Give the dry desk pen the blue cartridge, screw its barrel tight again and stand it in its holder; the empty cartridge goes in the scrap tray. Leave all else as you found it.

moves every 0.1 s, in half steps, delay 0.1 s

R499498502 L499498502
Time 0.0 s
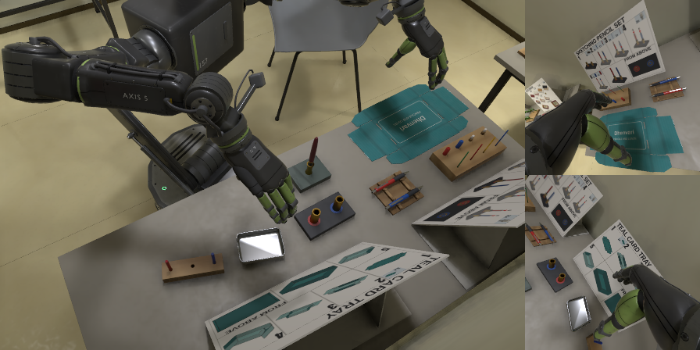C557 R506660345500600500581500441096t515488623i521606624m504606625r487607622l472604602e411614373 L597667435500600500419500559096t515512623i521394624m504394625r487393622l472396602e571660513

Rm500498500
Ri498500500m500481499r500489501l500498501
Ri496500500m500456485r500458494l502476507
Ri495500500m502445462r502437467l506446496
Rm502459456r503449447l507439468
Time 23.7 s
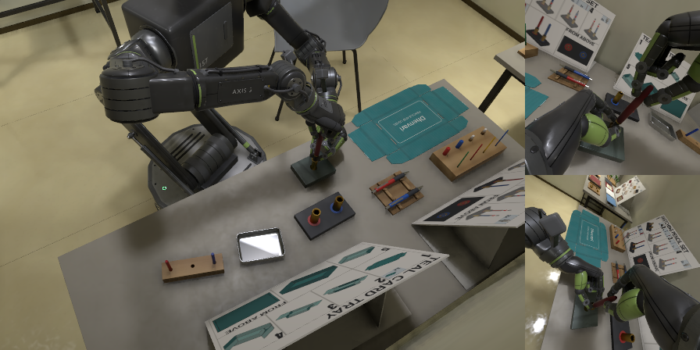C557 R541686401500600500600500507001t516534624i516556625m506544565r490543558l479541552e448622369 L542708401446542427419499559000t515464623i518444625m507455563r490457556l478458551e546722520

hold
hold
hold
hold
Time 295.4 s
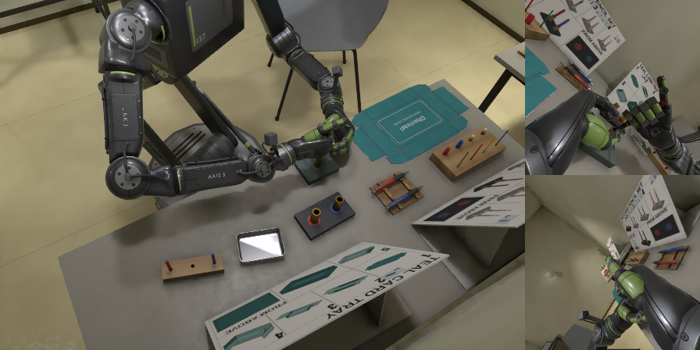C557 R546686416537492593593499463000t565596580i523547558m505546556r488545557l471546564e433682365 L548706408440500420420500560024t515473624i524433625m506433625r490460566l479461559e522718528

Ri500501498 L485498483
Rl500500499 L486498487
Ri500501498m500501497r500501498 L489498491
Ri500501498l500500499 L492498492
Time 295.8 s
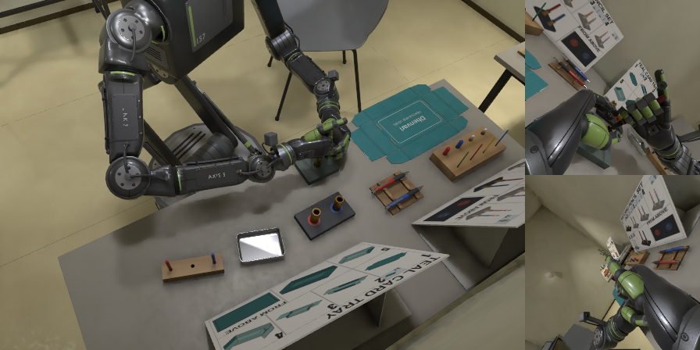C557 R546686416537492593593499463000t565596580i523547557m505545555r488545556l471546563e433682365 L545706404440500420420500560024t515473624i524433625m506433625r490460566l479461559e522718525

hold
Rr499501498
Rl500500499
hold
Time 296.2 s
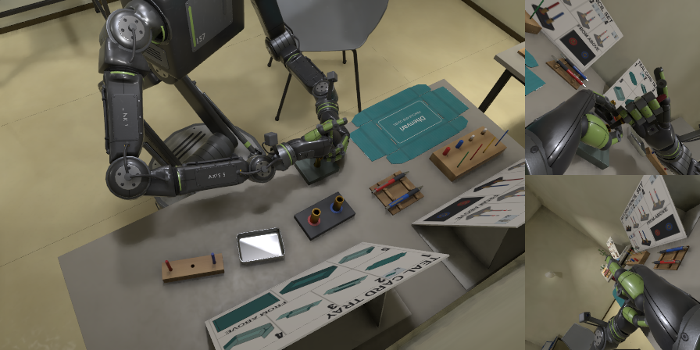C557 R546686416537492593593499463000t565596580i523546556m505545554r488545556l471545563e433682365 L545706403440500420420500560024t515473624i524433625m506433625r490460566l479461559e521718524

Rr500501498 Lt500496500i500503500m500503500
Rl500500499 L498496501t500495500i500505500m500504500
Lt500495500m500504500
Rr500501498 Lt500495500i500505500m500504500
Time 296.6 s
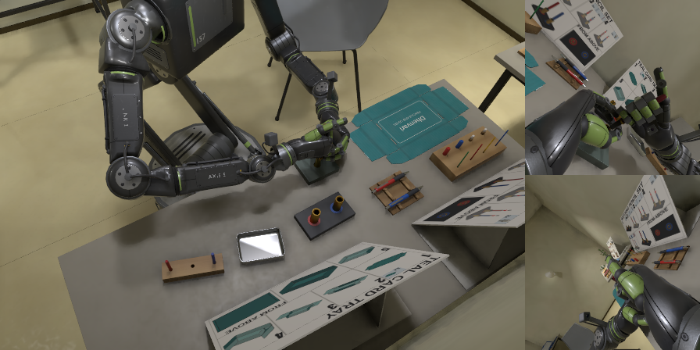C557 R546686416536492593593499463000t565596580i523546556m505545553r487544555l471545562e433682365 L545706403440500420420500560018t515469624i524437625m506436625r490460566l479461559e521718524

Rl500500499 Lt500496500i500505500m500504500
Lt500496500i500505500m500504500
Rr500501498 Lt499500500i500505500m500505500
Li500505500m500505500
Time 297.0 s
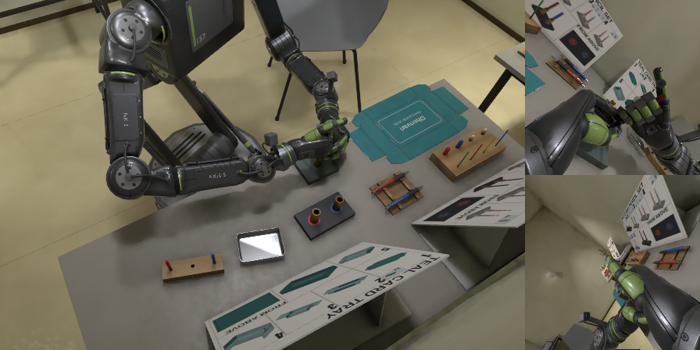C557 R546686416536492593593498463000t565596580i523546556m505545553r488544554l471544561e433682365 L545706403440500420420500560009t515466625i524442626m506441625r490460566l479461559e522718524

Rl500500499 Li500501500m500502500
Rr500501498 Lt501493498i499502499
Lt501488497i499503498m500502498r500500498l500499498
Lt501487496i499505498m499503498r500500497l501500497
Rr500501498 Lm499504498l501499497
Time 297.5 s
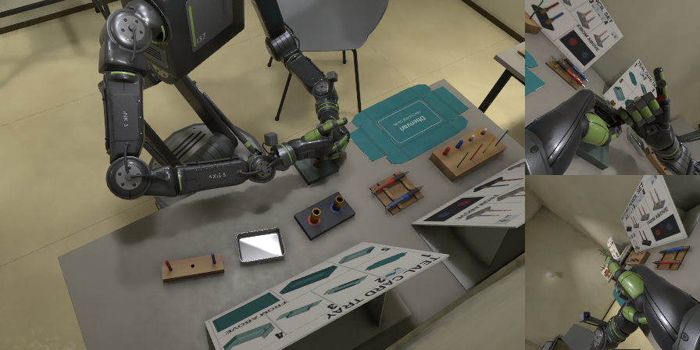C557 R546686416536492593593498463000t565596580i523546556m505545553r488544554l471544561e433682365 L545706403440500420420500560007t515465624i524444626m507443625r490460565l479461559e522718524

Lr500500497l501499498
Rl500500499 Lt501490497i499506498r500500497l500500498
Ll500500498
Lr500500497l500500498
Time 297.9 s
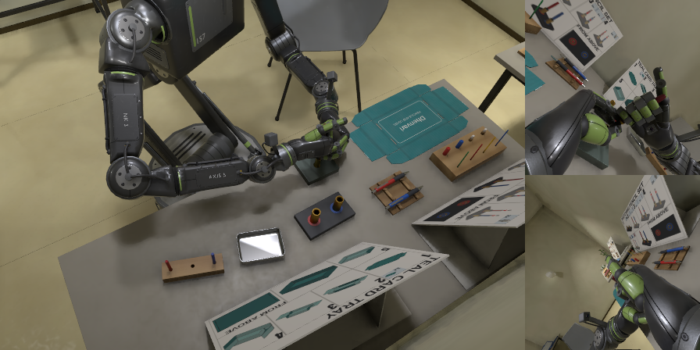C557 R546686416536492593593498464000t565596580i523546556m505545553r488544554l471544561e433682365 L544706403440500420420500560006t515464624i524444625m506443625r491460561l479460555e521718524

hold
Lr500499497l500499498
hold
R496496501 L501496502
R498494501 L501494502r499499499l500499498
R498490501 L501490502
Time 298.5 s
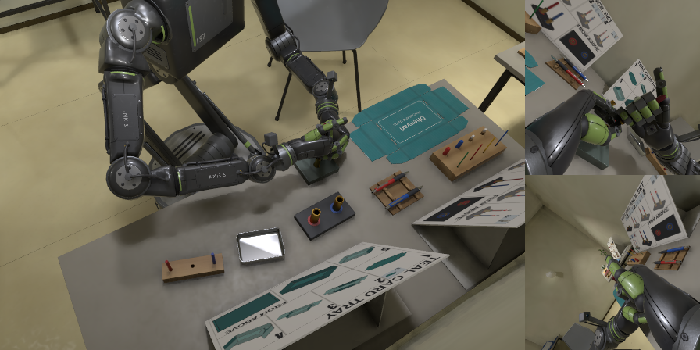C557 R546686416536492593593498464000t565596580i523546556m505545553r488544553l472544560e433682365 L545706403440500420420500560006t515465624i524444625m506443625r491459557l479459552e522718524

R501486502r500501498 L501488502
R501486502l500500499 L501486504m500504498r500498499
R499486502 L501488504
R498488501 L501488502
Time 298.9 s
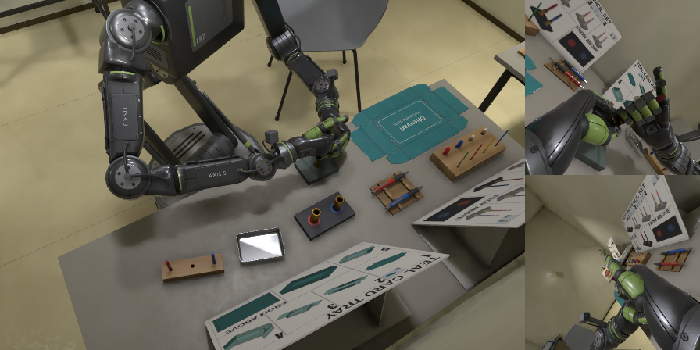C557 R546684416536492593593498463000t565596580i523546556m505545553r488544553l472543560e433681364 L545704403440500420420500560006t515465624i524444625m506443625r490458556l478458551e522718524

R500490500 L501490502
L501494502
Rr500501498l500500499
R498496501
hold
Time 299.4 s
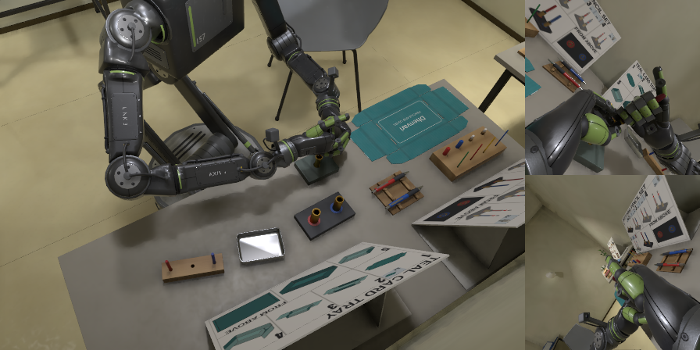C557 R546682416536492593593499463000t565596580i523546556m505545553r488543553l472543559e433680364 L545702403440500420420500560006t515465624i524444625m506443625r490457556l478458550e523718524

Lt501491498i499505499m500503499
Lt500496499i499502499m500501499
Lt500501500i500499500m500499500
Rl500500499 Lt500503500i500497500m500497500
Rr500501498 Lt500505500i500494500m500494501
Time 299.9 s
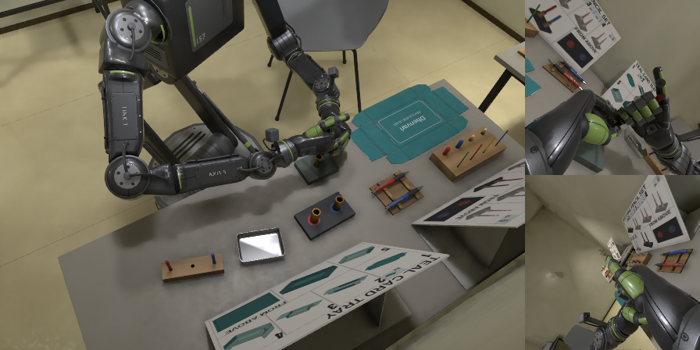C557 R546682415537492593593499463000t564596580i523546556m505544553r488543552l472543559e433680364 L545702403441500420420500559006t515465625i524444625m506444624r490457556l478458550e523718524

hold
Li500496500r500501504l500501503
Rr499501498l500500499
Lm500499500r500502507l501502506
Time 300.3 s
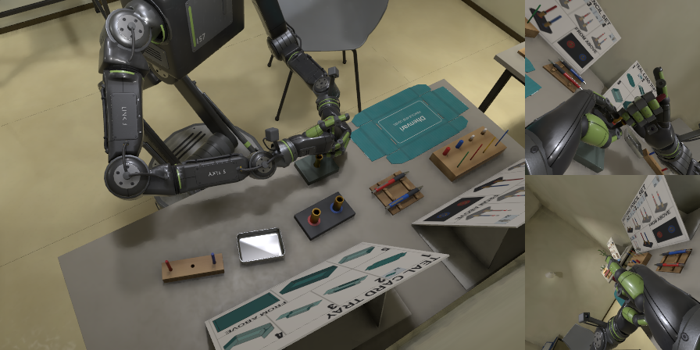C557 R546682415537492593593499463000t564596580i523546556m505544553r488543552l472542558e433680364 L545702403441500420420500559016t515470625i524438625m506438625r490457557l478458551e523718524

L498496501l500501503
Rr500501498 Lr500499503
Rl499500499 L498496499t500499500r500500502l500500502
L498498499r500500502
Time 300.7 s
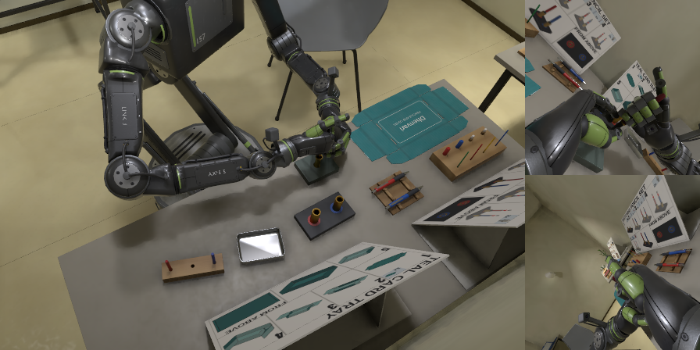C557 R546682415537492593593499463000t564596580i523546556m505544553r487543551l472542558e433680364 L545702403440500420420500560017t515470625i524437625m506437625r490459563l478460556e523718524

Rr500501498 Lr500501502
Rl500500499 Ll500500502
L499498502
Rr500501498 Ll500501502
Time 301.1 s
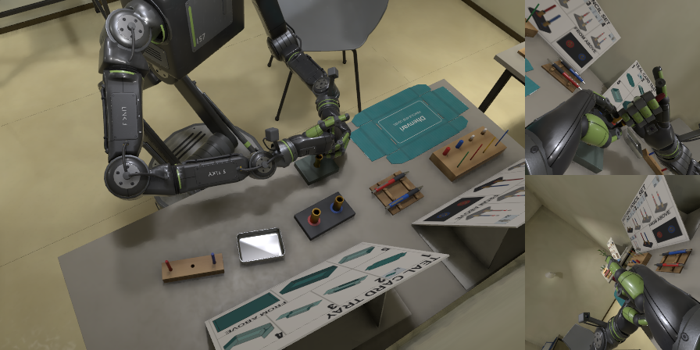C557 R546682415537492593593499463000t564596580i523546556m505544553r488543550l471541557e433680364 L544702403440500420420500560017t515469625i524437625m506437625r490459565l478460558e523718524

Rl500500499 Lt500496500i500504500m500503500
Lt500495500i500505500m500505500
Rr500501498 Lt500495500i500506500
Rl500500499 Lt500499500i500506500m500505500
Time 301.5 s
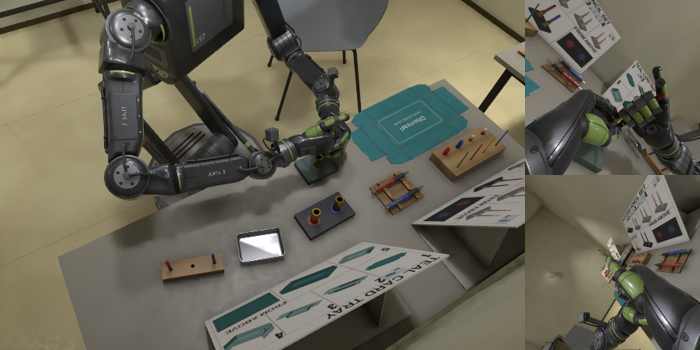C557 R546682415537492593593499463000t564596580i523546556m505544552r488542550l471541556e433680364 L544702403440500420420500560011t515466625i524440626m506440625r490459566l478461560e523718524

Li500506500m500505500
Rr500501498 Li500506500m500505500
Rl500500499 Lm500505500
Lt500494499i499503499m500501499l501500499
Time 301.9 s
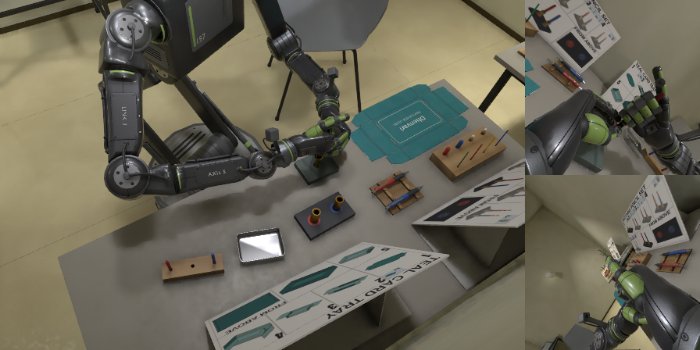C557 R546682415537492593593499463000t564596580i523546556m505544552r488542549l471540555e433680364 L544702403440500420420500560004t515466625i524447626m506446625r490459566l478461560e523718524

Rt498501499 Lt500490497i499504498m500502498r500500498l501499498
Rt497501499i500501499 Lt500490497m500502498r500500497l501500497
Rt497502499l500500499 Lt501492498i499503499
Rt495502499 Lt501493498m500502499r500500497l500500497
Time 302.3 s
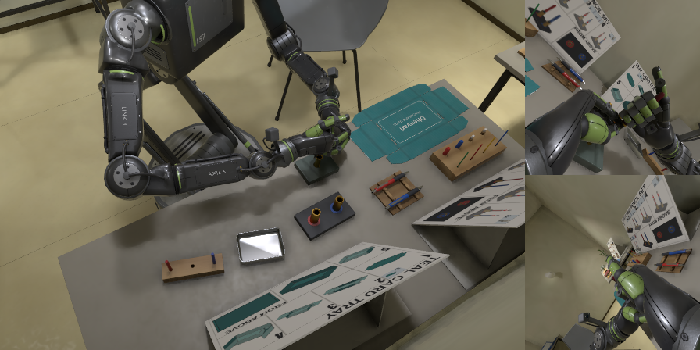C557 R546682415537492593593499463000t562597579i523546556m505544552r488542548l471540554e433680364 L544702403440500420420500560000t515460623i524451625m506449624r490459564l479461558e523718524

Rt494503499 Lt501496499i499502499m500501500r500500497
Ri500501500m500501501r500500501l500501501 Ll500500498
Rt497501499 Lr500499498l500499498
hold
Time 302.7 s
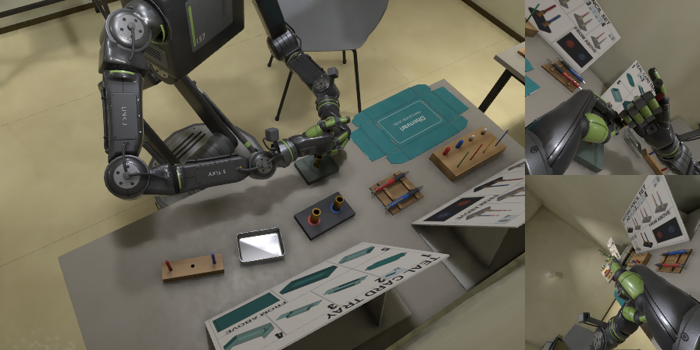C557 R546682415537492593593499463000t557599578i523546556m505544552r488542548l471540554e433680364 L544702403440500420420500560000t515459623i523450625m506449624r490460561l479461555e523718524

Rt499500500i500501499m500502499r500501498l500500499 L502500506t501499499i500499500m500498500r500499500l500499500
R499498504502500499500t499500500m500502499 L505500511t500506500i501491501m500491501r500500502l501501502
L509500516t500513501i501488501m500486501l501502503
Rl500500499 L513500519t500513501i500485500m500487501r500502504l500502503
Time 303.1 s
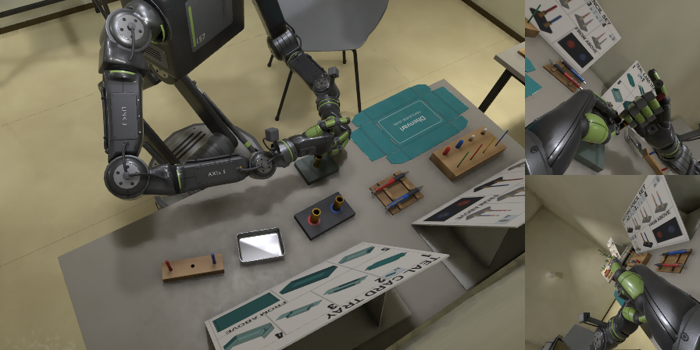C557 R546682416537492593593499463000t555600578i523546556m505544552r488542548l471540554e433680364 L545702404440500420420500560000t515460623i524448625m506446624r490459560l479460555e523718525

L516502522i500491500l500500502
L517504524r500501503l500500502
L517504524i500499500
Rl500500499 L515504523
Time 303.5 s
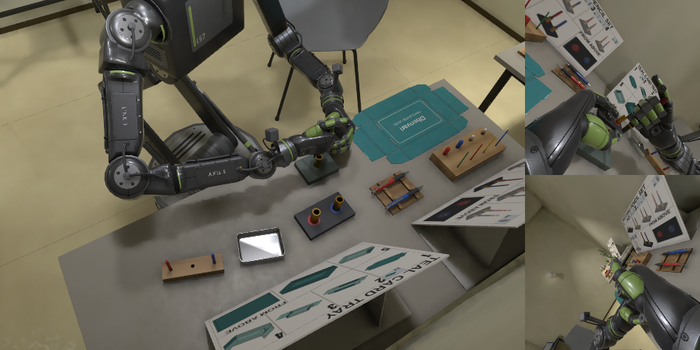C557 R546682416537491593593499463000t554600578i523546556m505544552r488542548l471540553e433680364 L548703408440500420420500560023t515472624i524434625m506433625r491461564l479461558e524717528

L512502522r500499501l500499501
L509502518
L507500511
hold
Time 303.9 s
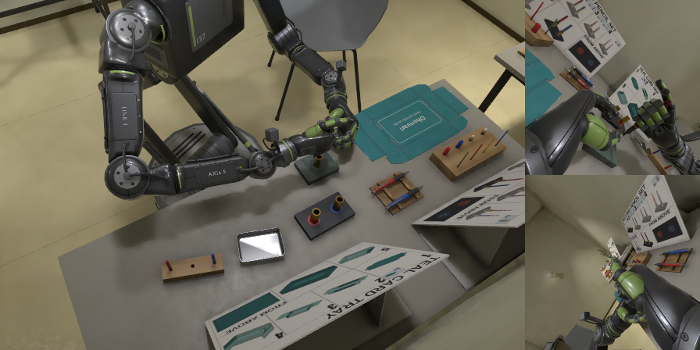C557 R546682416537491593593499463000t554600578i523546556m505544552r488542548l472539553e433680364 L552704413440500420420500560024t515473624i524434625m506433625r491460566l479461559e524717531

hold
hold
hold
R498498501499500498500
R500498500501500498500
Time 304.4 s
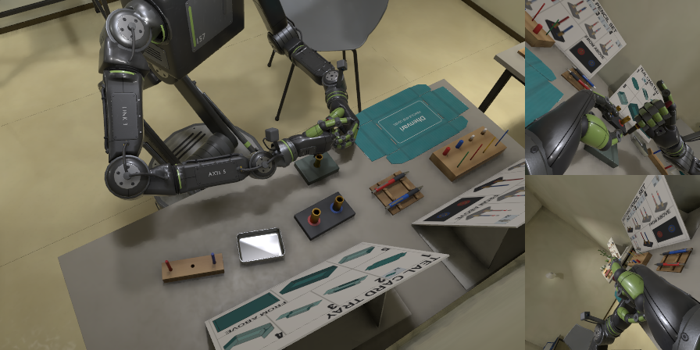C557 R546682416537491593593499463000t554600578i523546556m505544552r488542548l472539553e433680364 L552704413440500420420500560024t515473624i524434625m506433625r491460566l479461559e524717531

R500498500503500497500
R500496500503500495500
R501496502502500493500
R501494504502500493500
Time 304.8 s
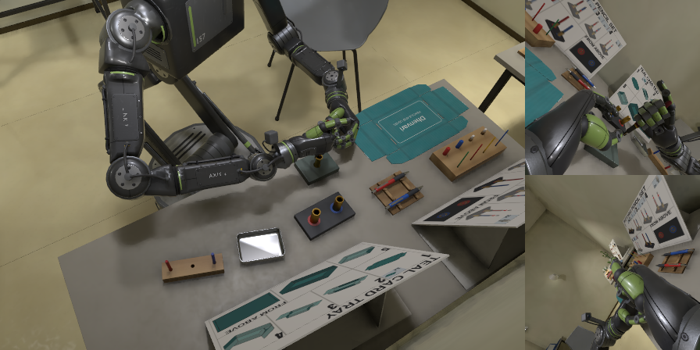C557 R546682415536489592593496463000t554600578i523546556m505544552r488542548l472539553e433682365 L552704413440500420420500560024t515473624i524434625m506433625r491460566l479461559e524717531

R501496502505500495500
R500496500505500495500
R499496502503500495500
R499494502503500495500
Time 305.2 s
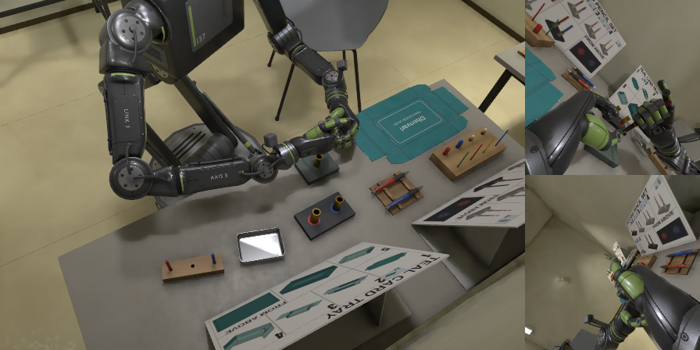C557 R546681415536484592593494463000t554600578i523546556m505544552r488542548l472539553e434685367 L552704413440500420420500560024t515473624i524434625m506433625r491460566l479461559e524717531

R501496502503500495500
hold
R501498502501500498500
hold
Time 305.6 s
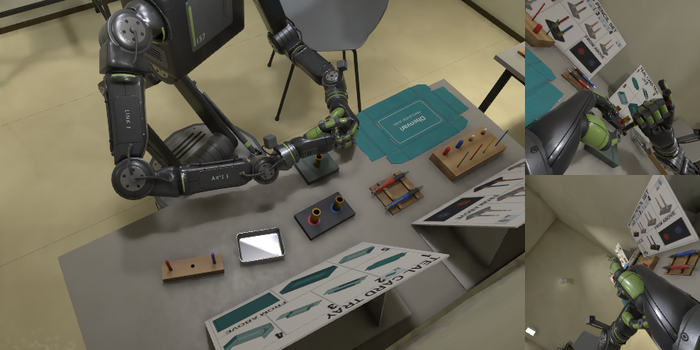C557 R547681415535482592593492463000t554600578i523546556m505544552r488542548l472539553e434687368 L552704413440500420420500560024t515473624i524434625m506433625r491460566l479461559e524717531

hold
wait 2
L499498504
R500500500 L502498508
R501502502502500499500 L505498509
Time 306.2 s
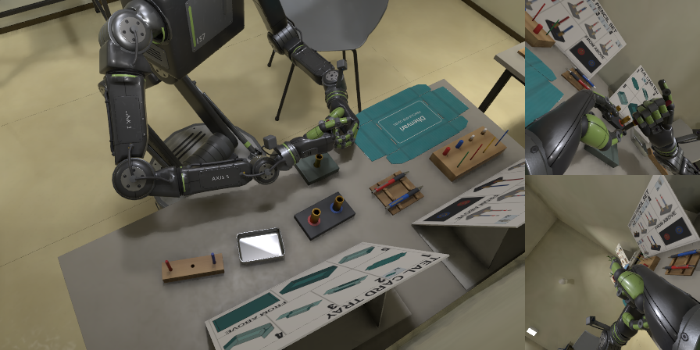C557 R547681415535481592592491463000t554600578i523546556m505544552r488542548l472539553e434688368 L552704413440500420420500560024t515473624i524434625m506433625r491460566l479461559e524717531

R499502502 L505498511
R497500503502500499500 L505498511
R499502502 L505496511
R499506502 L505498511
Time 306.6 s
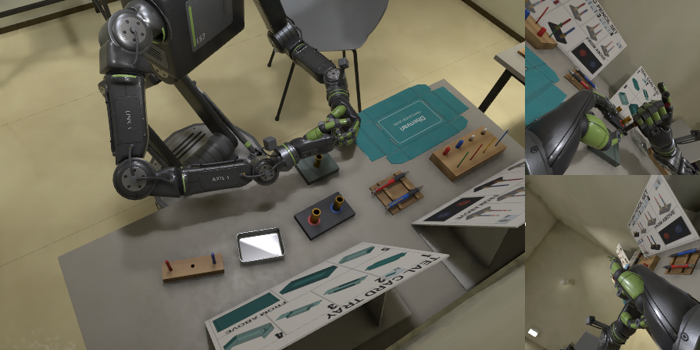C557 R547681416535480591592492463000t554600578i523546556m505544552r488542548l472539553e434688369 L553704415440500420420500560024t515473624i524434625m506433625r491460566l479461559e524717532

R498508501 L505498509
R498506501 L505498509
R500504500 L505498511
R500504500 L505498511
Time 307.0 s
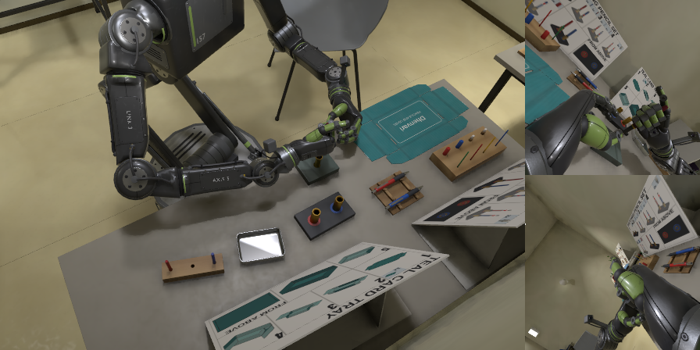C557 R547683415535480591592492463000t554600578i523546556m505544552r488542548l472539553e434689369 L555704417440500420420500560024t515473624i524434625m506433625r491460566l479461559e524717534

R501506502 L507496511
R499508502 L506496509
R499508502 L505498509
R499508502e498512509 L505498509
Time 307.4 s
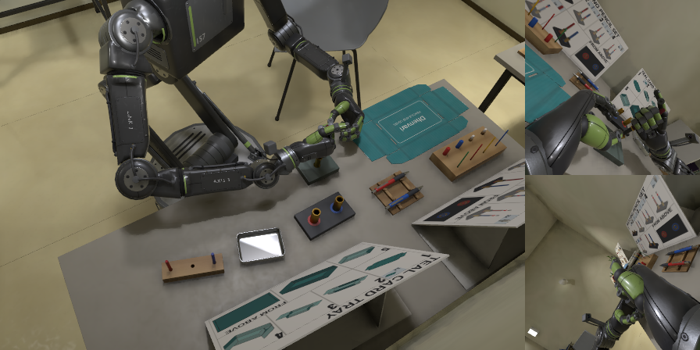C557 R547685415535480591592492463000t554600578i523546556m505544552r488542548l472539553e435690370 L556704419440500420420500560024t515473624i524434625m506433625r491460566l479461559e524716535

R499506502 L504498507
L501498504
hold
Rl500500499
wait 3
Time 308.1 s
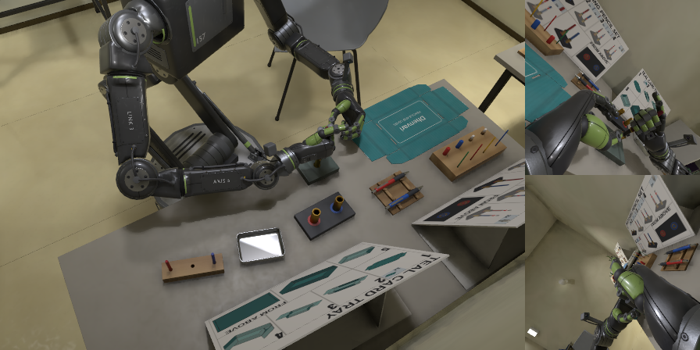C557 R547687416535480591592492463000t554600578i523546556m505544552r488542548l472539552e434692371 L557704420440500420420500560024t515473624i524434625m506433625r491460566l479461559e524716535

R498496501
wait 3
R498500501
R498502501
R498504501
R498506501
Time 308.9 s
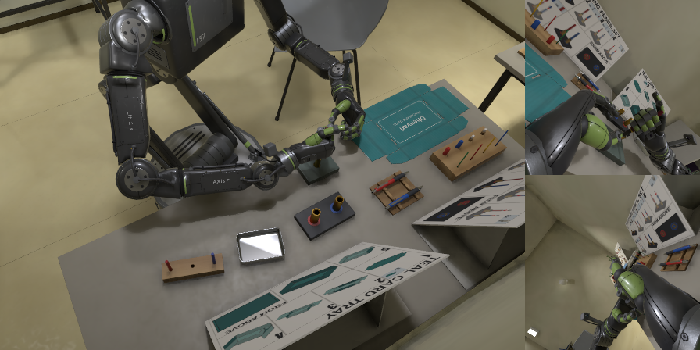C557 R547687415535480591592492463000t554600578i523546556m505544552r488542548l472539552e434692371 L557704420440500420420500560024t515473624i524434625m506433625r491460566l479461559e524716535

R499506502
R499504502
R498504501
R496504501
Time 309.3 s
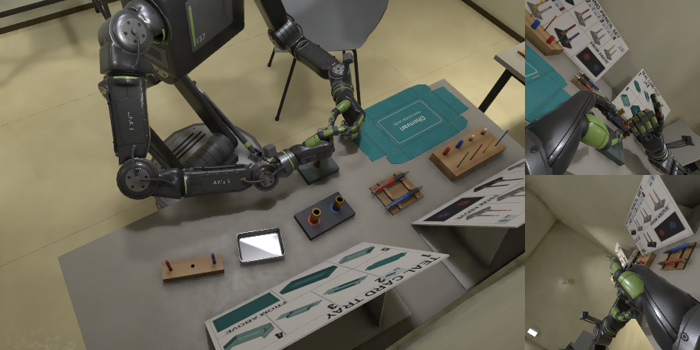C557 R547688416535480591592492463000t554600578i523546556m505544552r488542548l472539552e434692372 L557704420440500420420500560024t515473624i524434625m506433625r491460566l479461559e524716535

R497504503
R499504502
R498504501i500501500m500501501r500500501l500501501
R498504501
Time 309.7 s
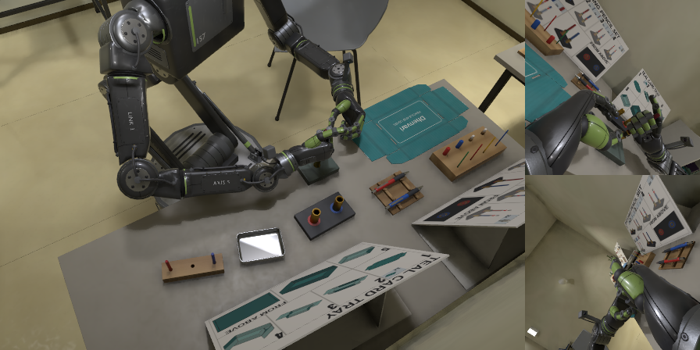C557 R547689416535480591592492463000t554600578i523546556m505544552r488542548l472539552e434693372 L557704420440500420420500560024t515473624i524434625m506433625r491460566l479461559e524716535

R498498501
Rr500501501
Ri500502499m500502499r499502497l500500498
hold
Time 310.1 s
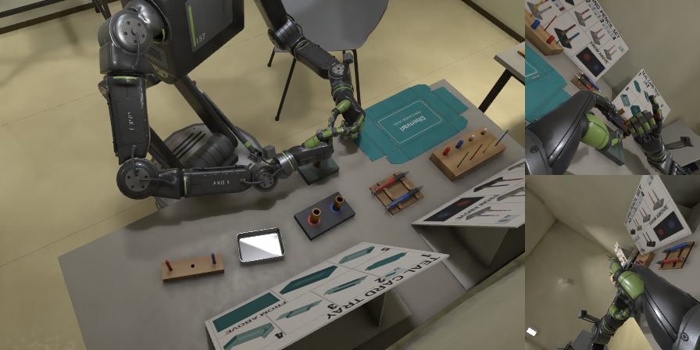C557 R547690416535480592592492463000t554600578i523546556m505544553r488542549l472540553e434693372 L557704420440500420420500560024t515473624i524434625m506433625r491460566l479461559e524716535

hold
hold
R490498503501500510500i500499501m500500502r500499502l500500502
R483500505499500519500t504499501i499501521m500500524r501498523l500502517
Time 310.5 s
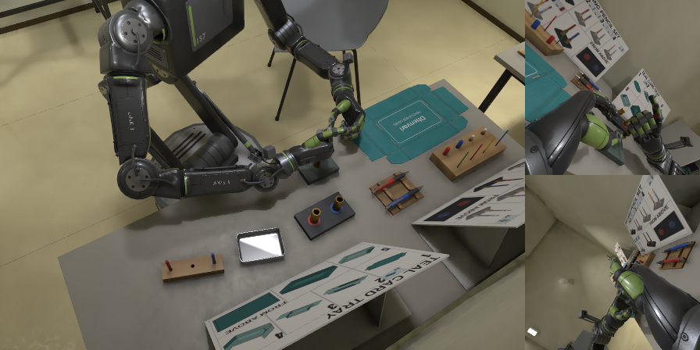C557 R547689416535480592593492463000t554600578i523546556m505544552r487542547l472539552e434693372 L557704420440500420420500560024t515473624i524434625m506433625r491460566l479461559e524716535

R485500504t509497502i499519543m499517548r501513547l498519535
R492498502500502506500t509496502i500535544m499538553r500533552l497528534
Rt506497501i501537528r499534534l496530521
R499496502500500500500i501521508m500525510l498515506
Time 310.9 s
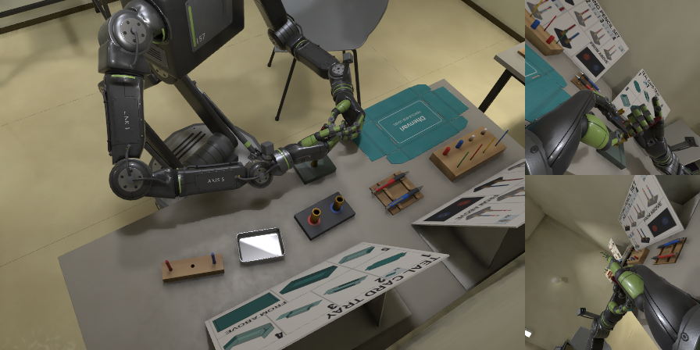C557 R545690416537483591593500462000t563597580i522568601m504566605r488559599l470559588e432689369 L557704420440500420420500560024t515473624i524434625m506433625r491460566l479461559e524716535

R499498502i501507501m500511503r499511503l499505501
Rr499507501
R500498500
R503496497
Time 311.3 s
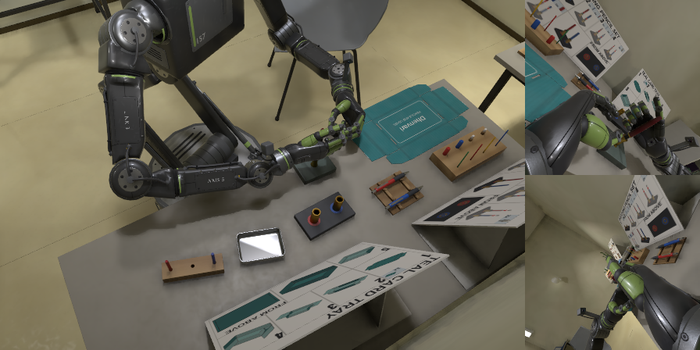C557 R545690416537483591593500463000t564596580i523581605m504583611r487577605l468569591e432689369 L557704420440500420420500560024t515473624i524434625m506433625r491460566l479461559e524716535

R507496494
R509498489
R508500485
R504498482
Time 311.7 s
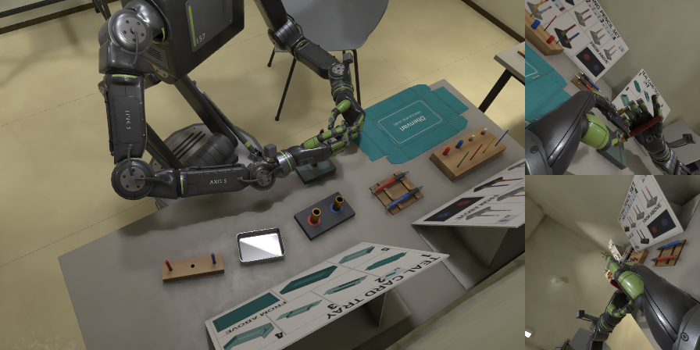C557 R546690414537483591593499463000t564596580i523581605m504584611r487578605l468569591e433689369 L557704420440500420420500560024t515473624i524434625m506433625r491460566l479461559e524716535

R497498480
R492498477
R489498476
R489500474
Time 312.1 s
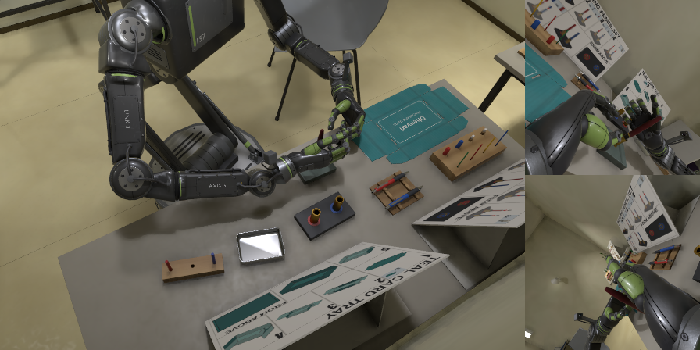C557 R546690409537483591593500463000t564596580i523581605m504584611r486578605l468569591e433687368 L557704420440500420420500560024t515473624i524434625m506433625r491460566l479461559e524716535

R489500474
R487502475498502501500
R487504475495504503500
R485506477493504504500
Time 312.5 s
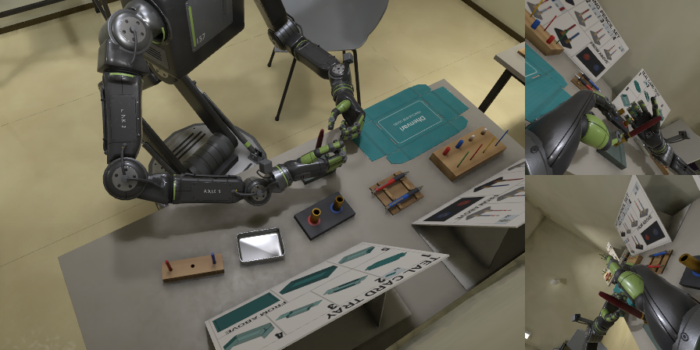C557 R543691403538484591592500462000t564596580i523581605m504584611r486578605l468569591e430685367 L557704420440500420420500560024t515473624i524434625m506433625r491460566l479461559e524716535

R484508478492506502500
R484510479491506505500
R487510481491506505500
R490508484493506504500
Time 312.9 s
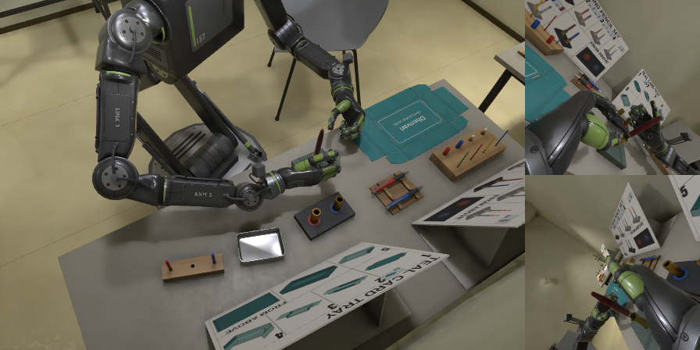C557 R540693398542491590591500458000t564596580i523581605m504584611r486578605l468569591e426682365 L557704420440500420420500560024t515473624i524434625m506433625r491460566l479461559e524716535

R488510487493506504500
R489510489492504502500
R491510488492504502500
R493506489495504503500
